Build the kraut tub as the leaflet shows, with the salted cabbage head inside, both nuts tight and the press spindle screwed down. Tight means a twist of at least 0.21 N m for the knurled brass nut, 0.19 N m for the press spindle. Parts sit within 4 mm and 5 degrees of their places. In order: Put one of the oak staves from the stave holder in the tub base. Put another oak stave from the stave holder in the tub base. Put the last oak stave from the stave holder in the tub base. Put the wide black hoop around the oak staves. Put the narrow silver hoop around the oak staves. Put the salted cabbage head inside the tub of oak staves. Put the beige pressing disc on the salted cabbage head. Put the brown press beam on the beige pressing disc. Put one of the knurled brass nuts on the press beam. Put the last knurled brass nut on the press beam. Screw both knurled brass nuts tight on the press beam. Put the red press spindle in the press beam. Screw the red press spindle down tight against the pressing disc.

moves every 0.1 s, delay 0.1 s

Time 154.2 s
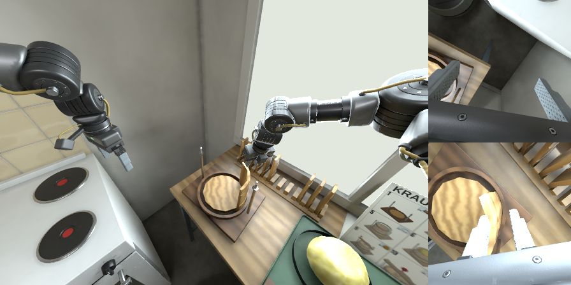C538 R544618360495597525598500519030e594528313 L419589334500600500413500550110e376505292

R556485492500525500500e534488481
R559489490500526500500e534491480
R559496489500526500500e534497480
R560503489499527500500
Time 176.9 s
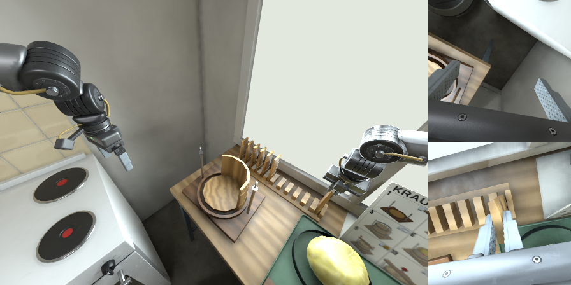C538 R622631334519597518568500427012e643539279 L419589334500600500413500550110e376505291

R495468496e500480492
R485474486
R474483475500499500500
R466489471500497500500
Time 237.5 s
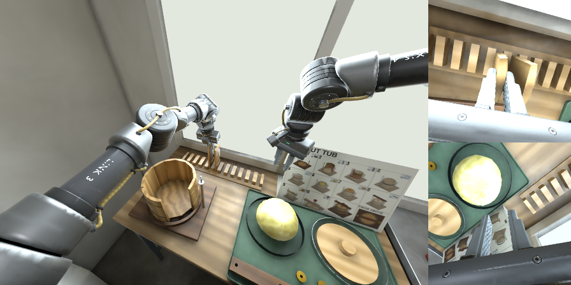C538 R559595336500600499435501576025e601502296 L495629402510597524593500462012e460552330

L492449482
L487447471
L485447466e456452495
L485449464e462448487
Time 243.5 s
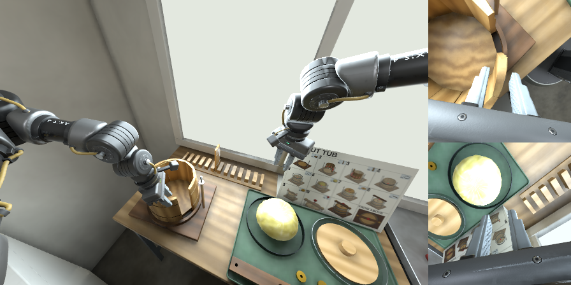C538 R559595336501600499435501576025e601502296 L459624321525597506523500403030e384537316

L517481528500490500500
L525485540500486500500e529486513
L529486547500483500500e535487515
L531486551500482500500e538489515
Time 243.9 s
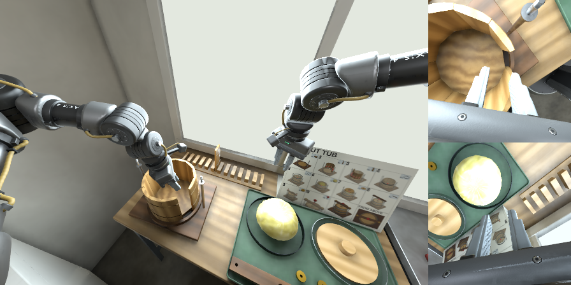C538 R559595336501600499435501576025e601502296 L467616334523597510538500408030e391531318

L531488552500481500500e540493515
L530493553501481500500e543497515
L531499552501481500500
L531504553501481500500
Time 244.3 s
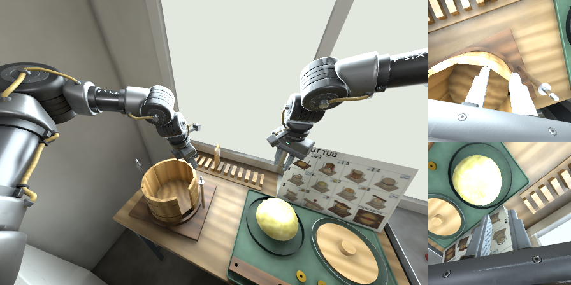C538 R559595336501600499435501576025e601502296 L480612357520597515562500421030e408528325

L530507553501481500500
L530510552501481501500
L530513551501481501500
L529514549501482500500
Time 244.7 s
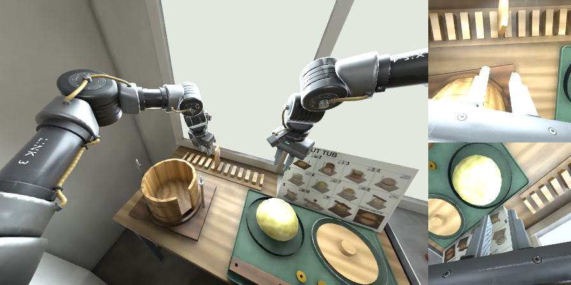C538 R559596336501600499435501576025e601502296 L493615379514597520581500442030e431532330

L525514544502485500500
L520512536502487500500
L513508524501491501500
L508505514501495500500
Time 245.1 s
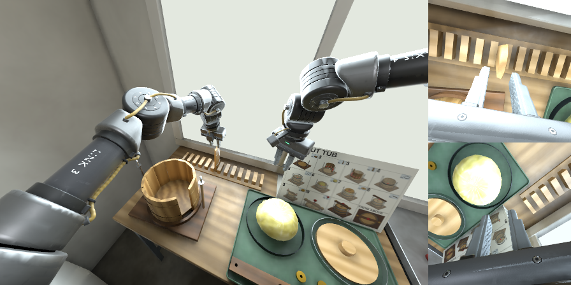C538 R559596336501600499435501576025e601502296 L503621396510597523592500460030e458542330

hold
hold
hold
hold
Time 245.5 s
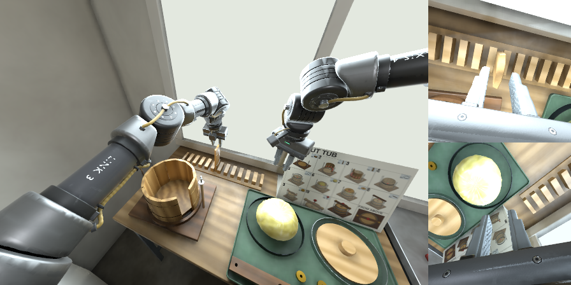C538 R559595336501600499435501576025e601502296 L504622398509597524593500463030e466546328

L501504500
L501510500
L501517500
L500521501
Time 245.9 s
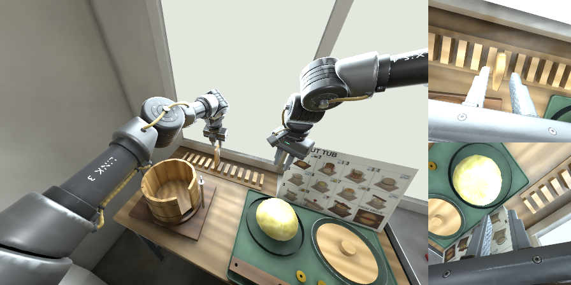C538 R559596336500600499435501576025e601502296 L504624398509597524593500463030e466547328

L501519501
L501513500501500500470
L501507499
hold
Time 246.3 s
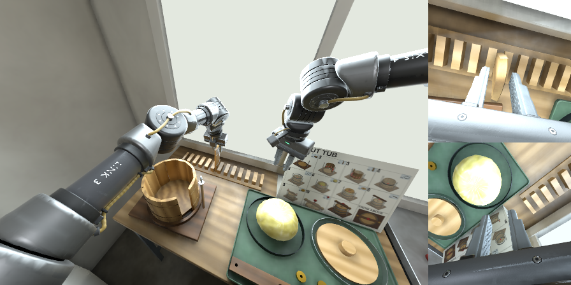C538 R559596336500600499435501576025e601502296 L504632398509597524593501463023e467552328

hold
hold
hold
L499498500
L499493501
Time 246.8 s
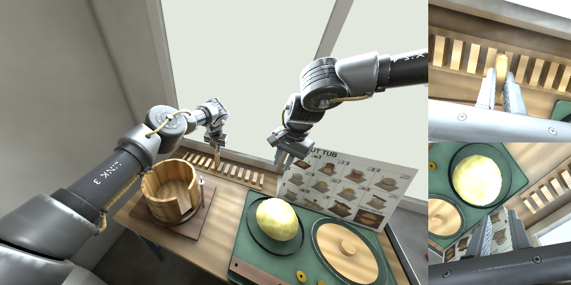C538 R559596336500600499435501576025e601502296 L505632398509597524593500463012e467553328

L500485501
L499474498
L497469493
L492474482
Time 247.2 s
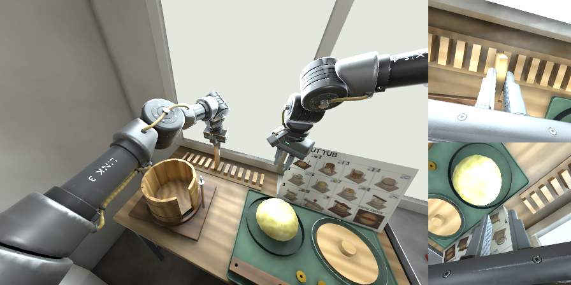C538 R559596336500600499435501576025e601502296 L504624398509597524593501463012e466549328

L488484470
L484489458
L484492449499501500500e448483503
L493492444499504500500e463485500
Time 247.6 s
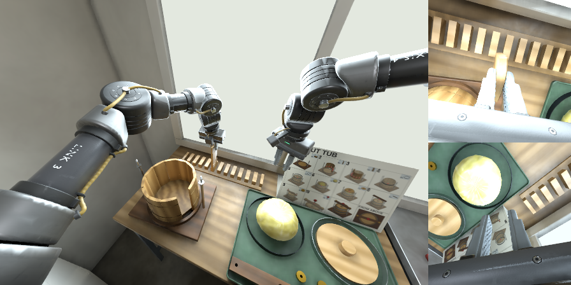C538 R559596336500600499435501576025e601502296 L499617384509596525593501463012e448539331

L506492442499507500500e480487498
L517490442499508500500e495483496
L520491443499509500500e505478494
L516493441499511500500e505481494
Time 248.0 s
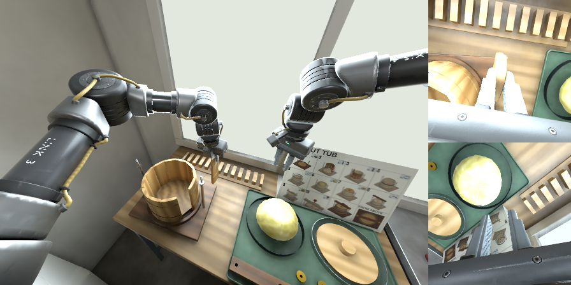C538 R559596336500600499435501576025e601502296 L502613360512596524589501454012e437532331

L506495440498511500500e499488496
L494498440498511500500e492491497
L482502443499511500500
L473506447499511500500
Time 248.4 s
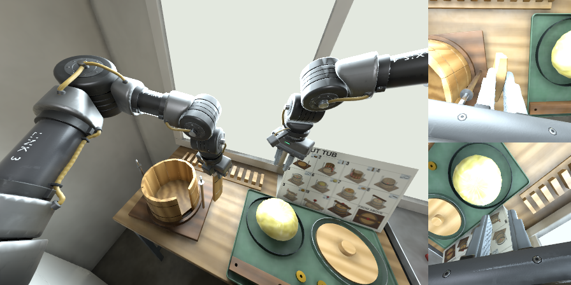C538 R559596336500600499435501576025e601502296 L503612336515596522580501440012e436525329

L465507451499510501500
L462508459499509501500
L463509470499508501500
L465510489499506500500
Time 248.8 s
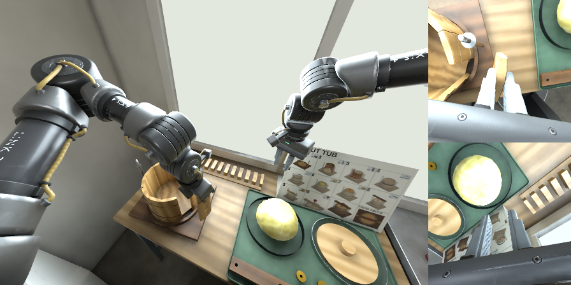C538 R559596336500600499435501576025e601502296 L489614317518596520571501430012e427525328

L469509509499503500500
L473510520
L476511523e466513494
L483510518
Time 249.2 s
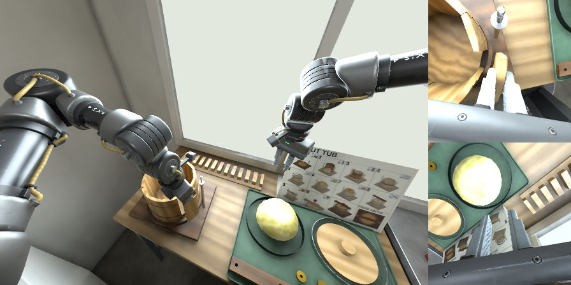C538 R559596336501600499435501576025e601502296 L477619321519597518568500427012e411531327

L489508512
L495505506
hold
hold
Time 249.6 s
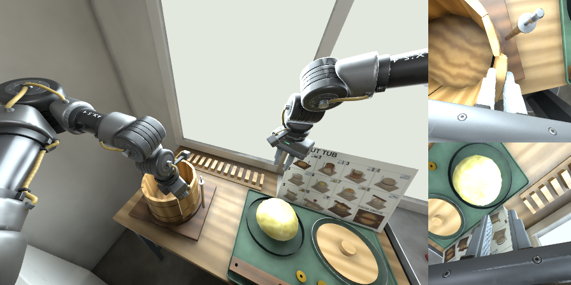C538 R559596336500600499435501576025e601502296 L472622326519597518568500427012e403535325

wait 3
L499501500
L497502501
L496504502
L497504501
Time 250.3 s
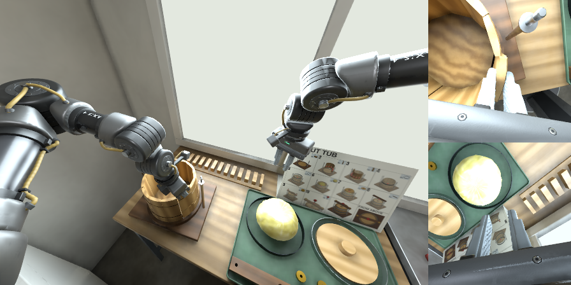C538 R559596336500600499435501576025e601502296 L472622326519597518568500427012e403535325

L499505500
L500505500
L500506500
L500505500
